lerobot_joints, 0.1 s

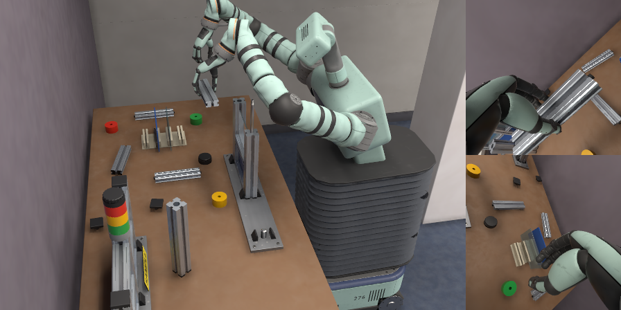R joints 112 78 -45 95 144 -128 64, 544 -258 313, -17 -15 -97, 86 46 -22, 22, tips 10 22 104, 18 57 105, 3 56 105. L joints 134 48 -61 84 129 -137 118, 583 62 364, 0 5 -100, -99 -11 -1, 34, tips 12 -20 107, 20 -66 108, 2 -67 109. Torso joints 87. Base. Camera 769 1500 1142, -15 -80 -58, -98 18 0
{"right_j1.pos": 111.6, "right_j2.pos": 78.3, "right_j3.pos": -44.9, "right_j4.pos": 95.3, "right_j5.pos": 144.0, "right_j6.pos": -127.9, "right_j7.pos": 63.5, "right_grip.pos": 27, "right_thumb_x.pos": 9.8, "right_thumb_y.pos": 22.1, "right_thumb_z.pos": 104.4, "right_index_x.pos": 17.8, "right_index_y.pos": 56.7, "right_index_z.pos": 105.0, "right_middle_x.pos": 3.3, "right_middle_y.pos": 56.4, "right_middle_z.pos": 105.1, "left_j1.pos": 134.1, "left_j2.pos": 48.0, "left_j3.pos": -61.3, "left_j4.pos": 84.0, "left_j5.pos": 129.0, "left_j6.pos": -136.6, "left_j7.pos": 117.8, "left_grip.pos": 42, "left_thumb_x.pos": 11.8, "left_thumb_y.pos": -19.5, "left_thumb_z.pos": 107.2, "left_index_x.pos": 20.0, "left_index_y.pos": -66.0, "left_index_z.pos": 107.6, "left_middle_x.pos": 1.7, "left_middle_y.pos": -66.6, "left_middle_z.pos": 108.7, "t1.pos": 86.8, "forward.pos": 0.0, "left.pos": 0.0, "turn_left.pos": 0.0}

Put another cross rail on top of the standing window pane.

{"right_j1.pos": 111.8, "right_j2.pos": 77.6, "right_j3.pos": -45.2, "right_j4.pos": 94.7, "right_j5.pos": 143.7, "right_j6.pos": -128.1, "right_j7.pos": 63.6, "right_grip.pos": 27, "right_thumb_x.pos": 9.7, "right_thumb_y.pos": 21.9, "right_thumb_z.pos": 104.4, "right_index_x.pos": 17.8, "right_index_y.pos": 56.9, "right_index_z.pos": 105.0, "right_middle_x.pos": 3.5, "right_middle_y.pos": 56.5, "right_middle_z.pos": 105.6, "left_j1.pos": 133.5, "left_j2.pos": 48.1, "left_j3.pos": -60.9, "left_j4.pos": 83.7, "left_j5.pos": 128.5, "left_j6.pos": -136.5, "left_j7.pos": 117.1, "left_grip.pos": 24, "left_thumb_x.pos": 13.7, "left_thumb_y.pos": -49.5, "left_thumb_z.pos": 98.9, "left_index_x.pos": 18.9, "left_index_y.pos": -52.1, "left_index_z.pos": 105.7, "left_middle_x.pos": 2.6, "left_middle_y.pos": -51.9, "left_middle_z.pos": 105.3, "t1.pos": 86.8, "forward.pos": -27.6, "left.pos": -20.3, "turn_left.pos": -0.1}
